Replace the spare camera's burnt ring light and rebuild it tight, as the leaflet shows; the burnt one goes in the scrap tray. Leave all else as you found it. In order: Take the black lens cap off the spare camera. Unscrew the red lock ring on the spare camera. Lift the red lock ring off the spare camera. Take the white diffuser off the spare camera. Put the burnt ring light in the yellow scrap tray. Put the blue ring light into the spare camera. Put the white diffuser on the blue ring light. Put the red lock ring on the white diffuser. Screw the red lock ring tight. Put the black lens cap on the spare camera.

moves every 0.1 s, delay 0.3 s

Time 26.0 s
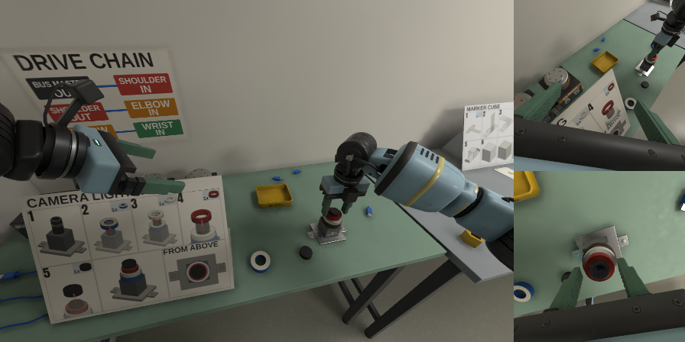C536 R558610341500600500600500494053e610565285 L457553320549563560569514429110e369558260

R500500500500554499500
R500500500500554499500e500502499
R500500500501554500500
R500500500501554500500
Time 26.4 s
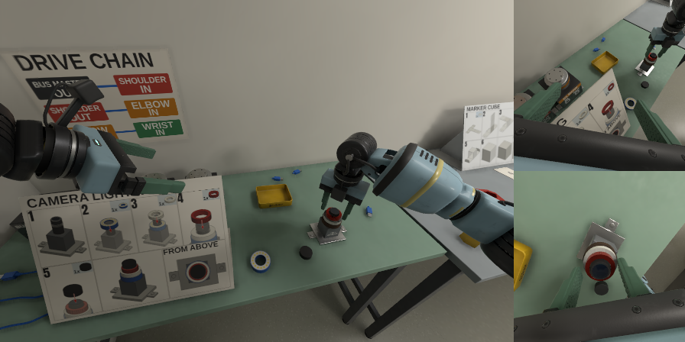C536 R558610341500600500566500425053e610567285 L457553320549563560569514429110e369558260

R500501500500554500500
R500500500500551500500
R500500500500531500500
R500500500499512500500
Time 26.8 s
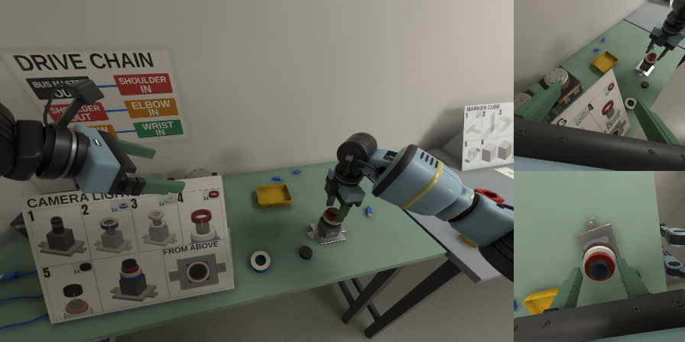C536 R558610341500600501491501400053e609569285 L457553320549563560569514429110e369558260

hold
R500500500500500500479
hold
hold
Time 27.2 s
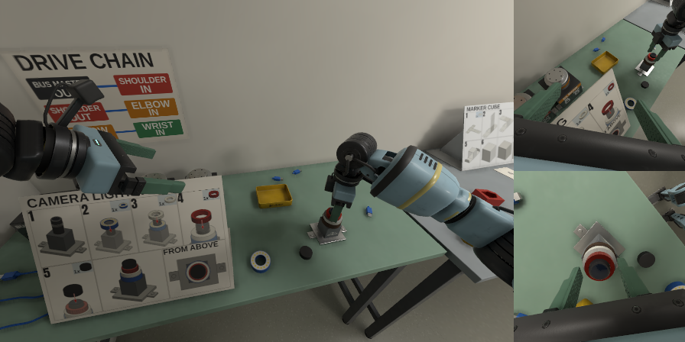C536 R558610341500600500463500407053e609570285 L457553320549563560569514429110e369558260

hold
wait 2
R500500500500477500500
R500500500500455500500
R500500500500447500500
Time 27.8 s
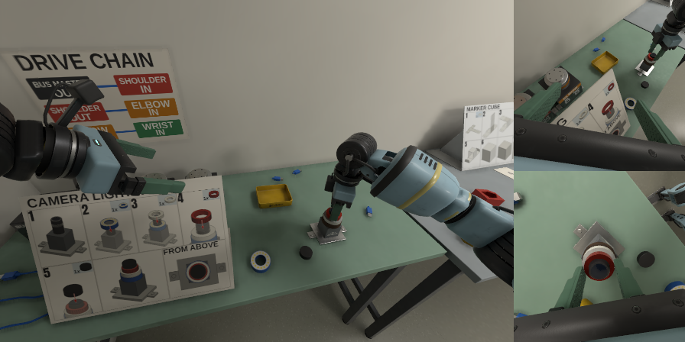C536 R558610341500600500464500407044e609570285 L457553320549563560569514429110e370558260

R500500500500446500500
R500500501500447500500
R500500501500447500500
R500500501500446500500
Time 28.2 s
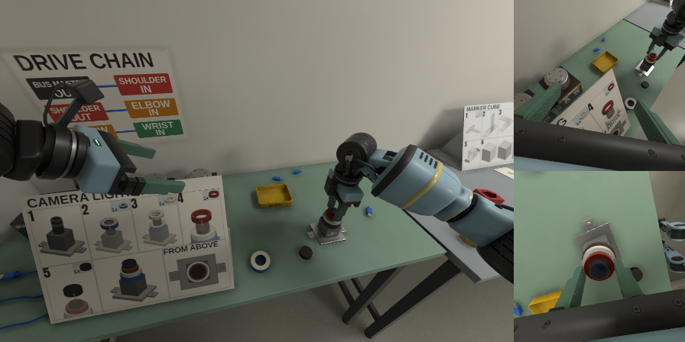C536 R558610341500600500524500403044e610567285 L457553320549563560569514429110e369558260

R500500501500445500500
R500500501500446500500
R500500501500447500500
R499500501500446500500
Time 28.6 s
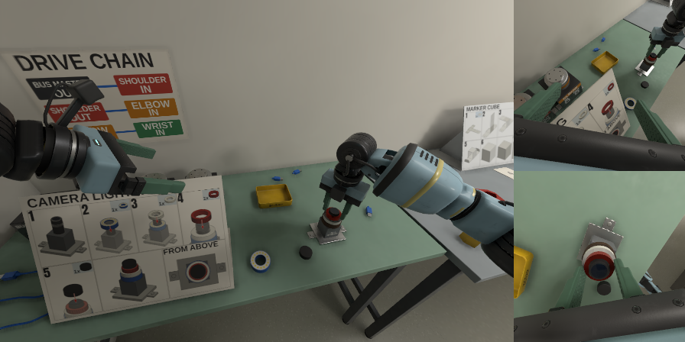C536 R558610341500600500586500450044e610565285 L457553320549563560569514429110e369558260

R499499501500446500500
R499499501500446501500
R499499501500446501500
R499499501500446501500
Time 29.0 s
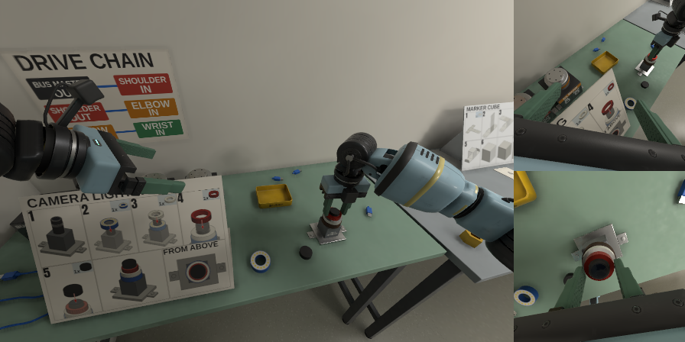C536 R558610341500600500596500527044e611564285 L457553320549563560569514429110e369558260

R499499501500446501500
R499499501499446501500
R498499501499446500500
R498499501500446500500
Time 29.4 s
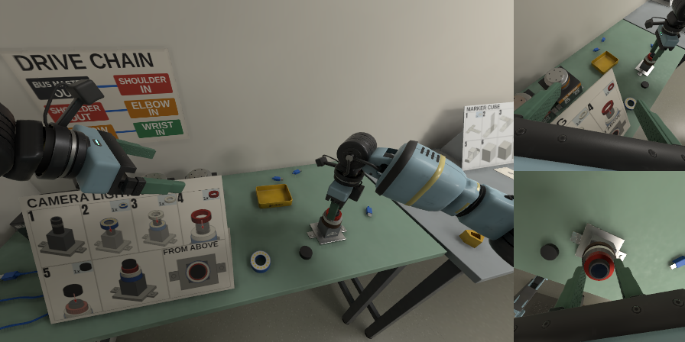C536 R558610341500600500548500588044e611562285 L457553320549563560569514429110e369558260

R499499501500447501500e501493501
R501500501500447500500
R501500501500446500500
R501500502500445500500
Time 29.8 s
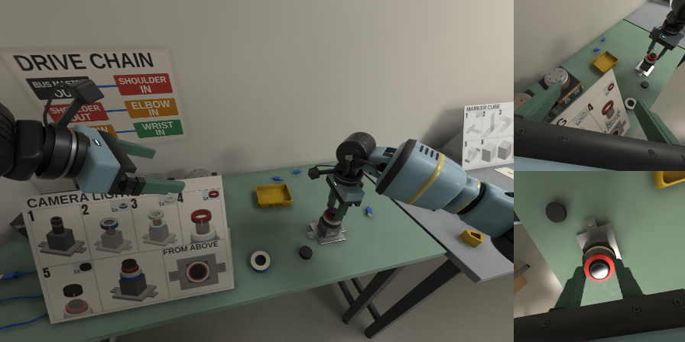C536 R558609341500600500471500596043e612560286 L457553320549563560569514429110e370558260

R501499502500446500500
R501499502500447500500
R500499503501446501500
R500499503501446501500
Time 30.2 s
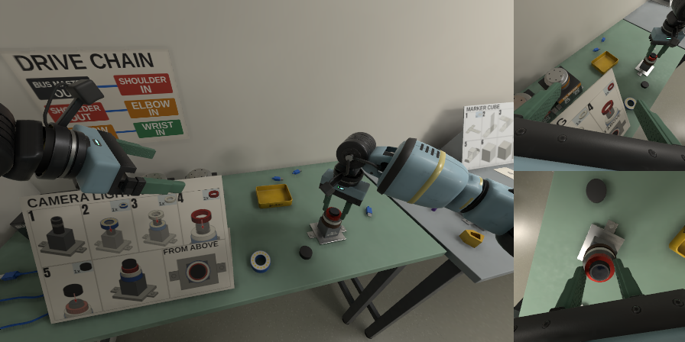C536 R558609341500600499416500555043e612559286 L457553320549563560569514429110e369558260

R499499503501450500510
R499499503501468500500
R499500501500488500500
R501501500500498500500
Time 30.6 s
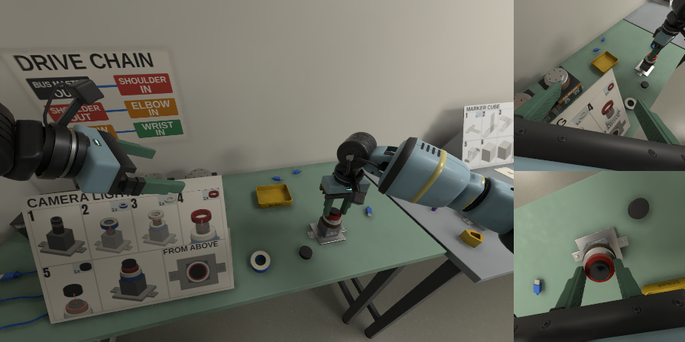C536 R558609341500600500405500470043e612558286 L457553320549563560569514429110e369558260

hold
hold
hold
R500500500500522500500
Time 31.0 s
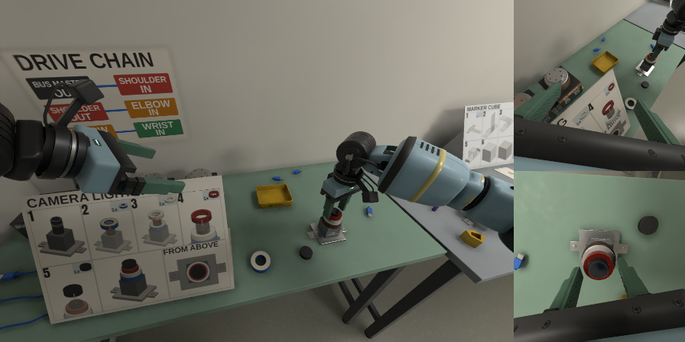C536 R558609341500600500412500452053e612557286 L457553320549563560569514429110e369558260

R500500499500545500500
R500500500500554500500
R499500500500554500500
R499500500500554500500e500500500
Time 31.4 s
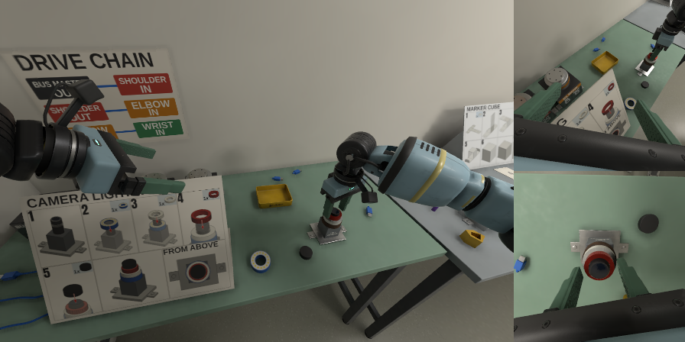C536 R558609341500600500404500472053e612558286 L457553320549563560569514429110e370558260

R500500500500554500500
R500499500500554500500
R500500499500554500500
R500500500500554499500
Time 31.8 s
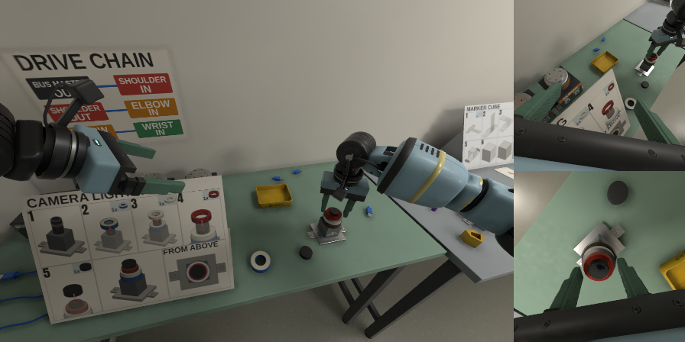C536 R558609341500600500413500549053e612559286 L457553320549563560569514429110e370558260

R500500500500553499500
R500500500501554500500
R500500500501554500500
R500500500500554500500
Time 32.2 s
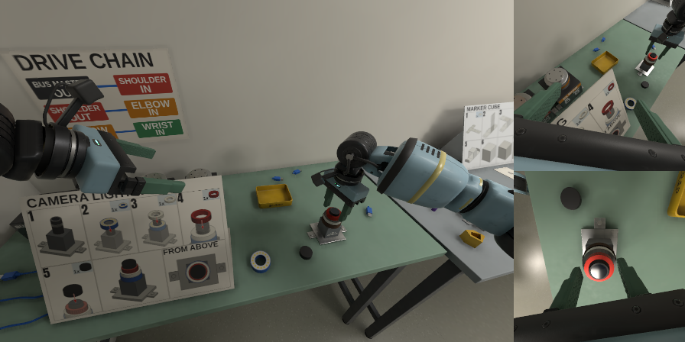C536 R558609341500600499475501597053e611560286 L457553320549563560569514429110e369558260

R500500500500553500500
R500500500500554499500
R500501500500554499500
R500500500500553500500
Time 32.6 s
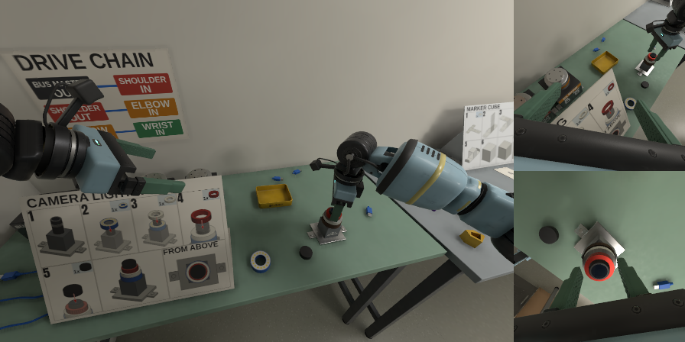C536 R558609341500600500551500586053e611562285 L457553320549563560569514429110e369558260

R500500500501554500500e500501499
R500500500500554500500
R500500500500554500500
R500501500500554499500
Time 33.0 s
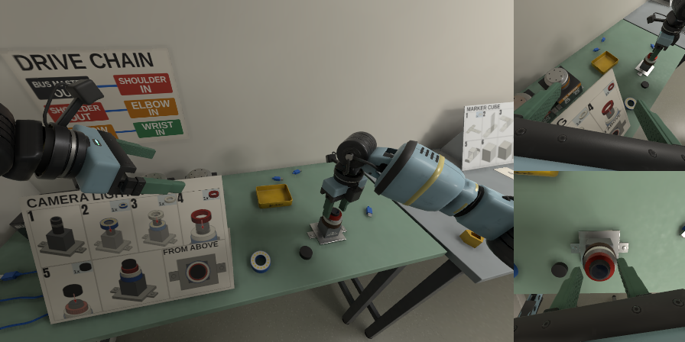C536 R558609341500600500597501523053e611564285 L457553320549563560569514429110e370558260

R500500500500553499500
R500500500500553500500
R500500500500554500500
R500500500500554499500
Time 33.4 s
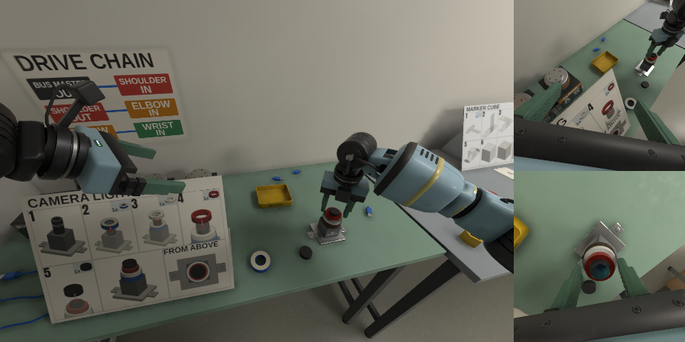C536 R558610342500600500589500455053e610565285 L457553320549563560569514429110e369558260

R500500500500554499500
R500500500500554500500
R500500500501550500500
R500500500500532500500
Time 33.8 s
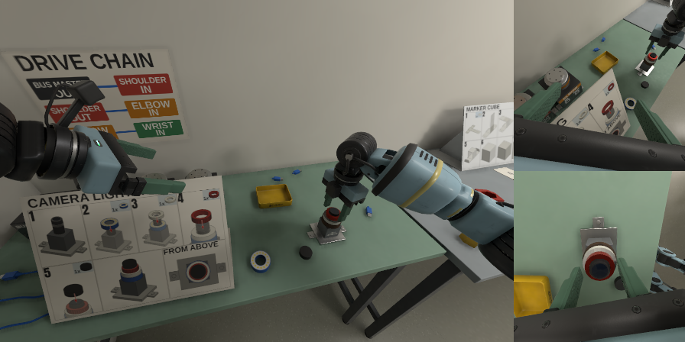C536 R558609342500600500520500402053e609568285 L457553320549563560569514429110e369558260

R499500500500512500500
R500500500
R500500500500499500479
hold
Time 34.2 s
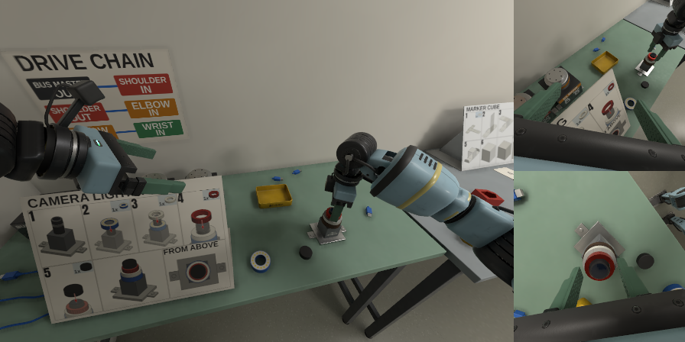C536 R558609342500600500464500407053e609570285 L457553320549563560569514429110e369558260

R500500500500500500500
hold
hold
hold
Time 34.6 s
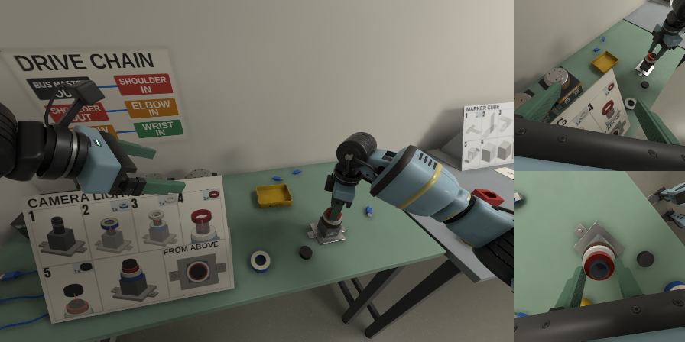C536 R558609342500600500464500407043e609570285 L457553320549563560569514429110e369558260

R500500500500478500500
R500500500500455500500
R500500500500446500500
R500500500500446500500
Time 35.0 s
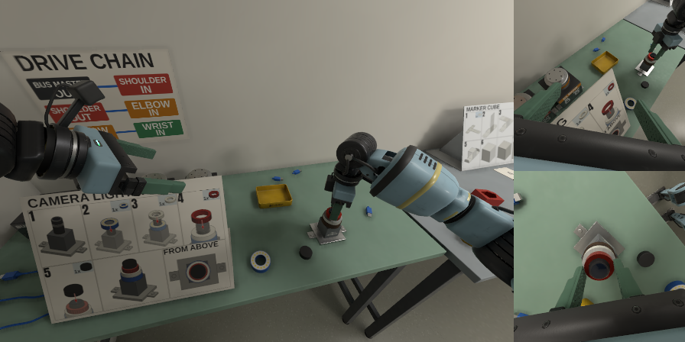C536 R558610341500600500475500403043e609569285 L457553320549563560569514429110e369558260

R500500501500446500500
R500500501500446500500
R500500501500446501500
R500500501500446501500
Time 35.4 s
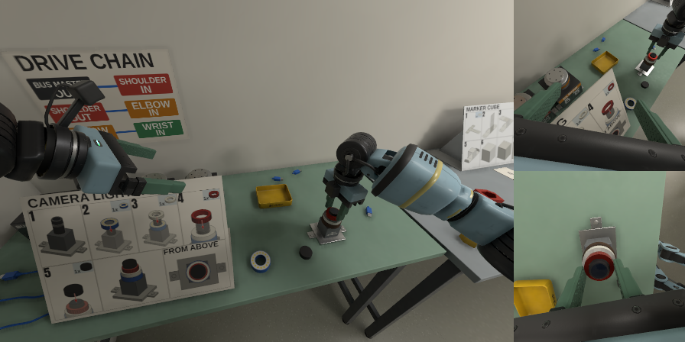C536 R558610341500600500542500409043e610568285 L457553320549563560569514429110e369558260

R500499501500446500500
R500499501500447500500
R499499501500446501500
R499499501500446501500
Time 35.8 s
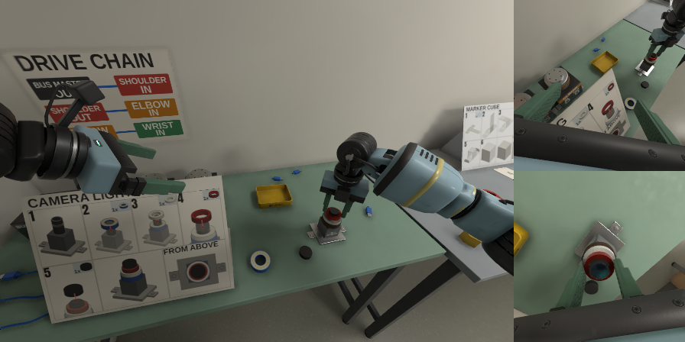C536 R558610341500600500597500476043e610565285 L457553320549563560569514429110e369558260

R500501499500446500500e502493501
R500501500500449501500
R500501500500469501500
R500501500500489500500
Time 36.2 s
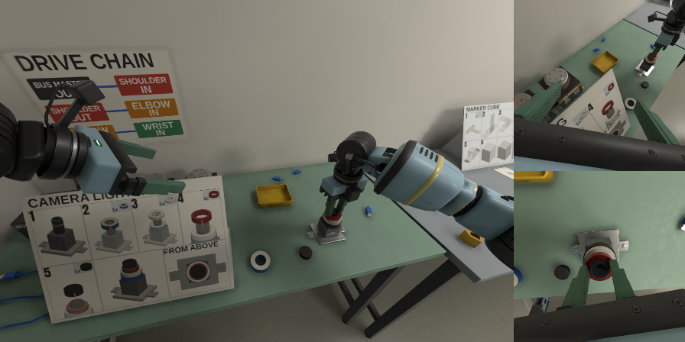C536 R558609341500600500585500553032e611563286 L457553320549563560569514429110e369558260

hold
hold
R500500500500500500521
hold
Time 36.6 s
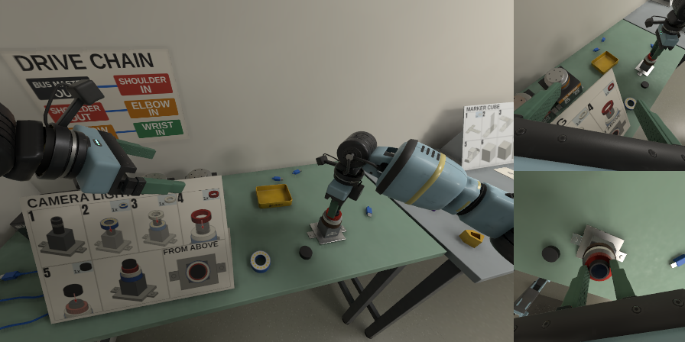C536 R558609342500600500567500574032e611562286 L457553320549563560569514429110e369558260

hold
hold
R500501500
R500505500
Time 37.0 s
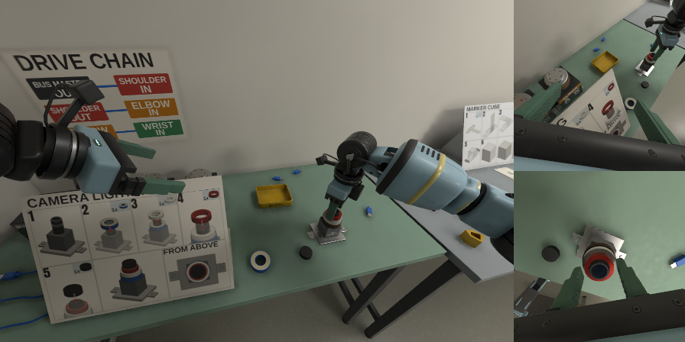C536 R558609341500600500567500574053e611562285 L457553320549563560569514429110e369558260

R500507499500500500479
hold
R500501500
hold
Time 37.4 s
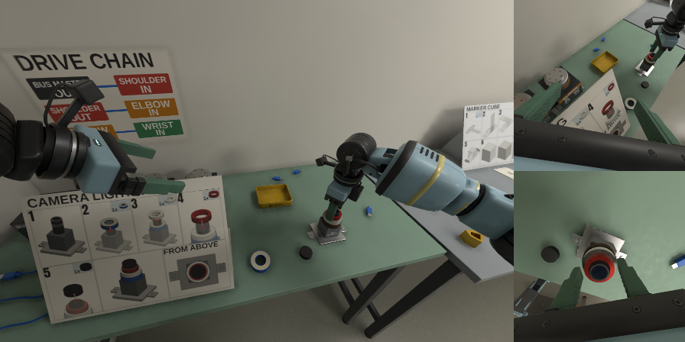C536 R558611341500600500567500574044e611562285 L457553320549563560569514429110e369558260

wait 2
R500501500499479500500
R500501500499459500500
R500501500499450500500
R500501500499450500500
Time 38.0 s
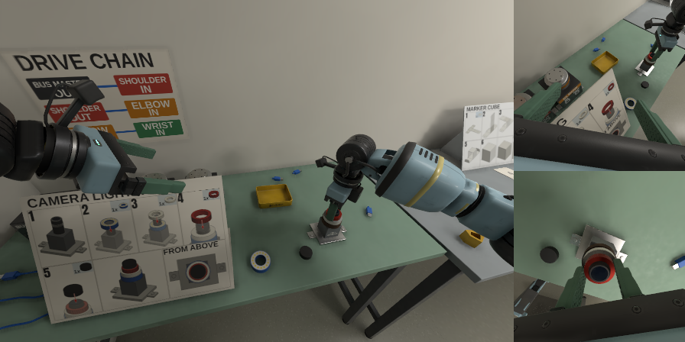C536 R558611341500600500564500576043e611562285 L457553320549563560569514429110e369558260

R500501500499450501500
R500501500499450501500
R500501500499449500500
R500501500499449500500
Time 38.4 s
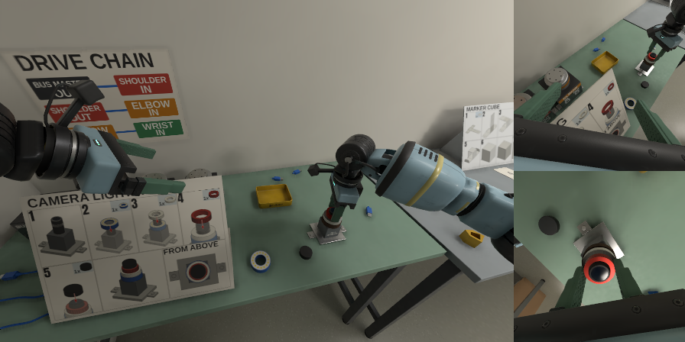C536 R558611341500600500497500600043e612561286 L457553320549563560569514429110e369558260

R500501500499450500500
R500501501499450500500
R500501501499449500500
R500501501499450500500
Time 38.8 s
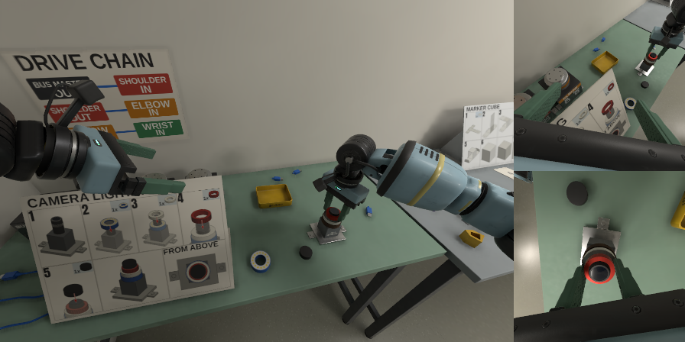C536 R558611341500600501437499577043e612560285 L457553320549563560569514429110e369558260

R500501501499450500500
R500500500500452500500
R500498501500470500500
R500496501500489500500
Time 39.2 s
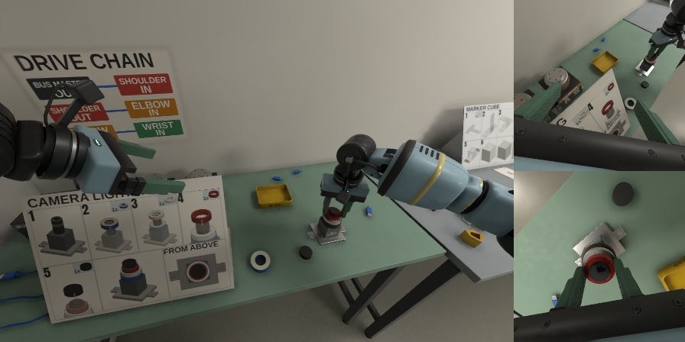C536 R558611341500600500400500505043e612559286 L457553320549563560569514429110e369558260

hold
hold
hold
R500498500500522500500
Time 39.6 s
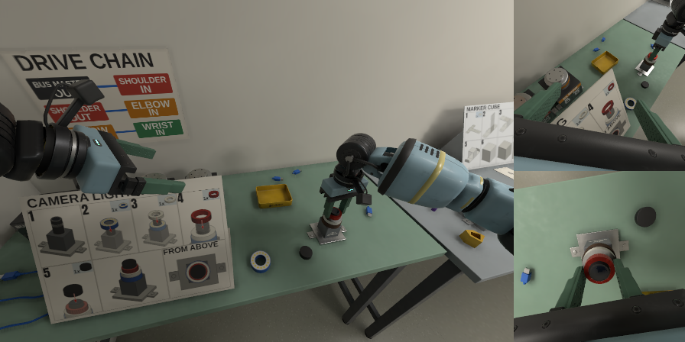C536 R558610341500600500405500469043e612558286 L457553320549563560569514429110e369558260

R500498500500543500500e500498500
R499498500500551500500
R500498500500551500500
R500498500500551499500
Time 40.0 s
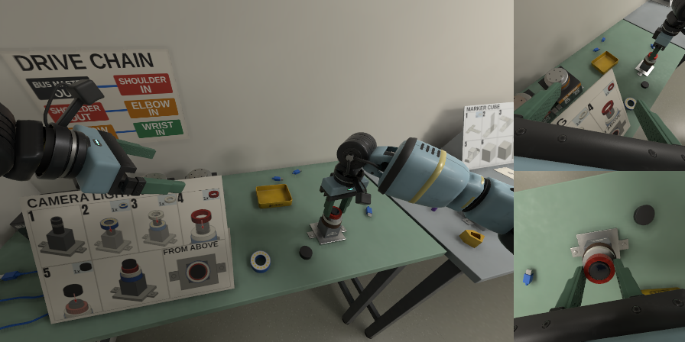C536 R558609341500600500400500490043e612558286 L457553320549563560569514429110e369558260

R500498500500552499500
R500498500500553500500
R500498500501552500500
R500498500501552500500
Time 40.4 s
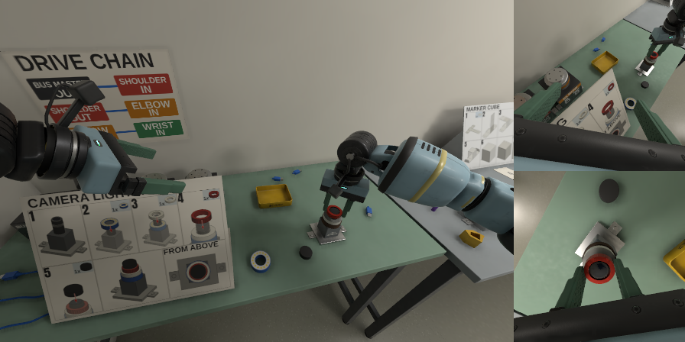C536 R558609341500600500421500561043e611559286 L457553320549563560569514429110e369558260

R500497500500548500500
R500491500500532500500
R501485500500514500500
R507483498500510500500
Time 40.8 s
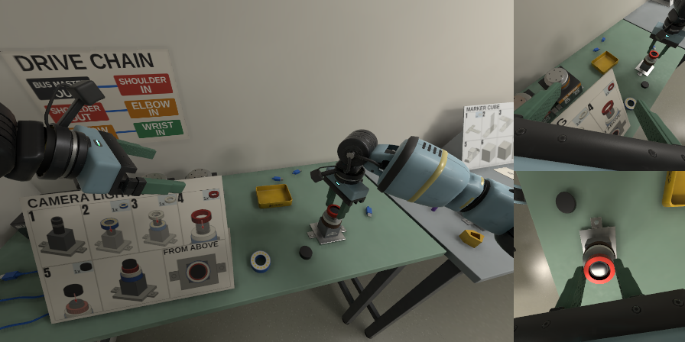C536 R558608341500600500485500599043e612560286 L457553320549563560569514429110e369558260

R514485496500513500500
R523492493500516500500
R529499492500517500500
R534505491499517500500
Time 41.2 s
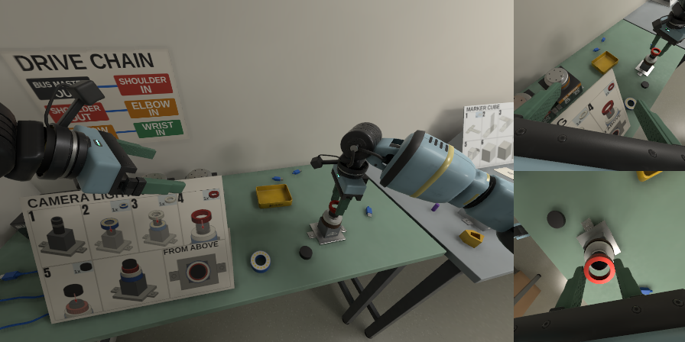C536 R559603341500600500510500600043e612558285 L457553320549563560569514429110e370558260

R535509490499518500500
R532515491500518500500
R528520492500517499500
R523524494500517499500
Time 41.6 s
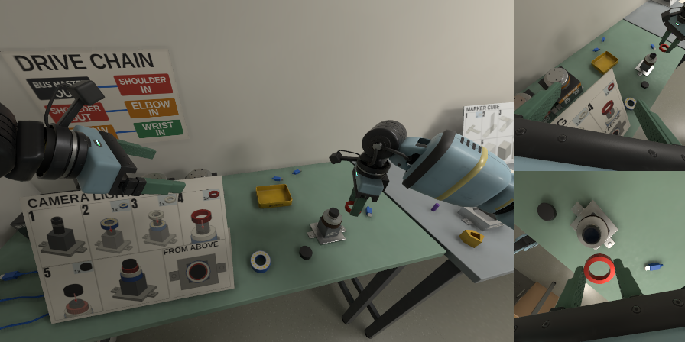C536 R573602338500600500537500593043e623558277 L457553320549563560569514429110e369558260

R518528495500518500500e510505487
R514532496500518500500
R511533497501517500500
R507534498501517500500
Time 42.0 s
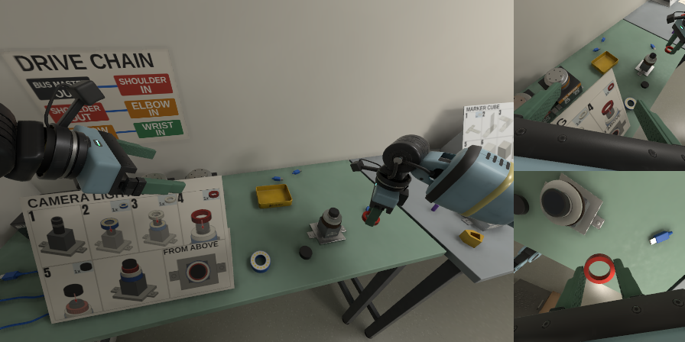C536 R584611334500600500560500580043e628560270 L457553320549563560569514429110e369558260

R504532499500515500500
R502526499500511499500
R500519500500507500500
R500513500500503500500
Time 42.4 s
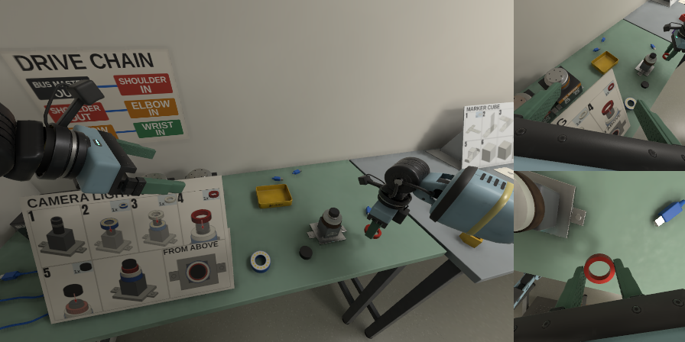C536 R588625333500600500579500562043e629565268 L457553320549563560569514429110e369558260

R500509500500501500516
R500506500
R500502500
hold
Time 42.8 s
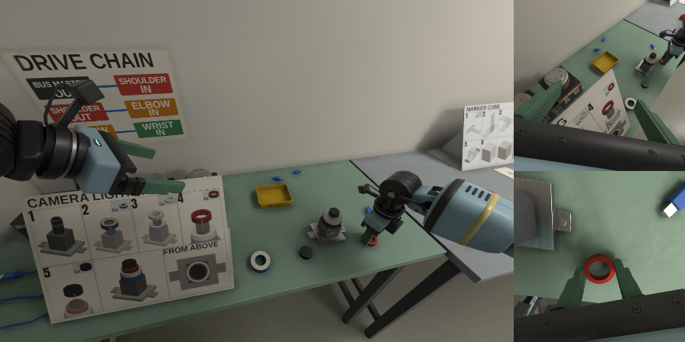C536 R588633333500600500584500555043e628567268 L457553320549563560569514429110e369558260

hold
hold
R500490500501501500500
R499479501502502501500
R497467502506505502500
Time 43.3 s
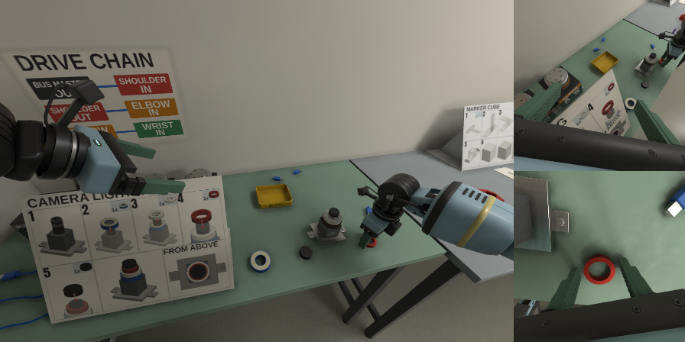C536 R588634333500600500584500555059e628568268 L457553320549563560569514429110e369558260

R495459503510508503500
R491454505512511504500
R485456506513512504515
R477460508513512504500
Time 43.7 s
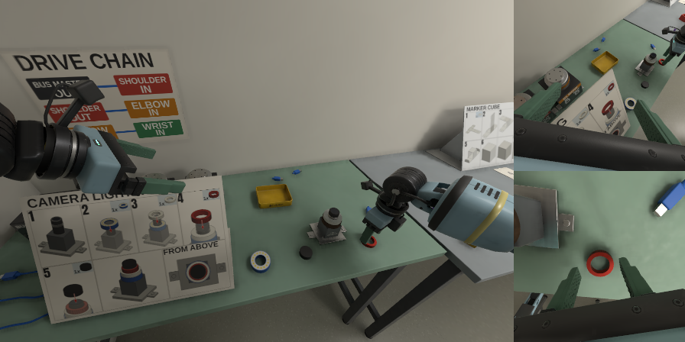C536 R587623334498600506587498550059e631563264 L457553320549563560569514429110e369558260

R470465510513511504500e497492507
R462473512513511504500
R457482512513512504500
R458494511514512505500
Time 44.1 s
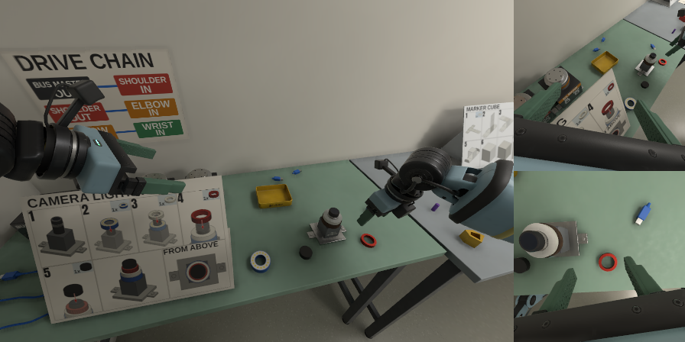C536 R580605336495596526594496534074e632559264 L457553320549563560569514429110e369558260

R465505510514511505500
R477517507512510504500
R487523505510509503500
R495524503506506502500
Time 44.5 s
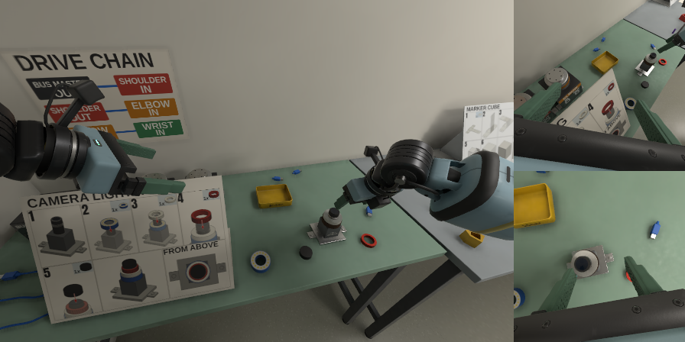C536 R563599341495589545599497516074e627562271 L457553320549563560569514429110e370558260

R498521501503502501500
R500519500
R501517499
R501509500
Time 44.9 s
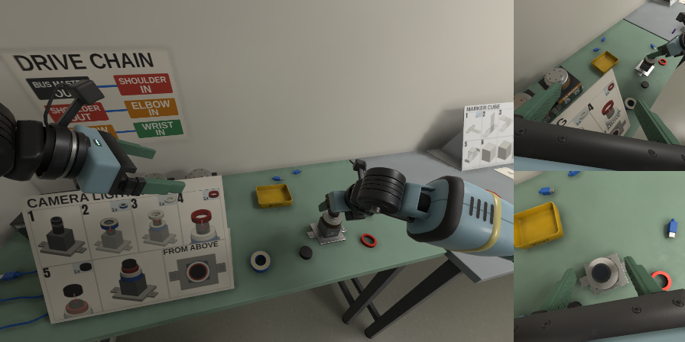C536 R557608343497583556600500505074e625569271 L457553320549563560569514429110e369558260

R500503500
hold
R500500500500500500471
hold
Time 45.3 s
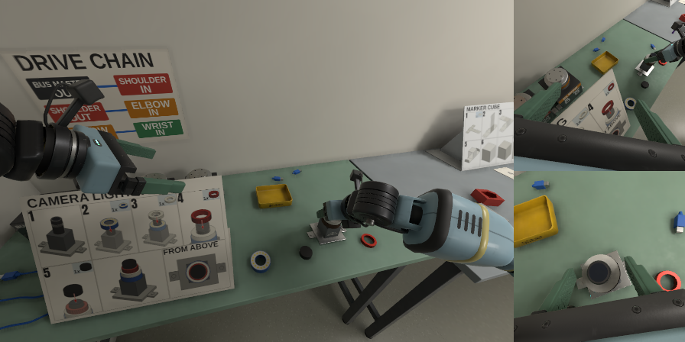C536 R558613343497582557600500505074e625570270 L457553320549563560569514429110e369558260

hold
hold
hold
hold
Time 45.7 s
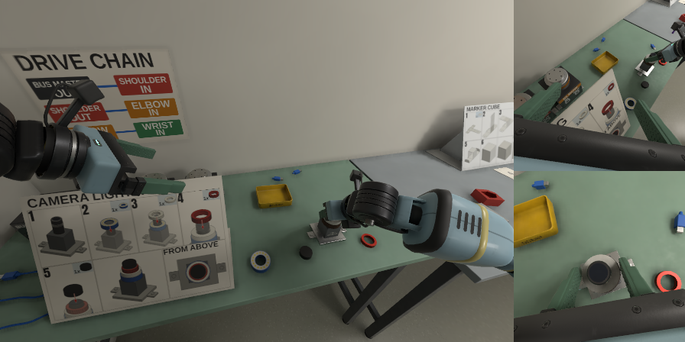C536 R558613343497582557600500505054e625570270 L457553320549563560569514429110e369558260

R500491500e500493503
R500481500
R499475500
R496474500500499500500
R483476501500497500500
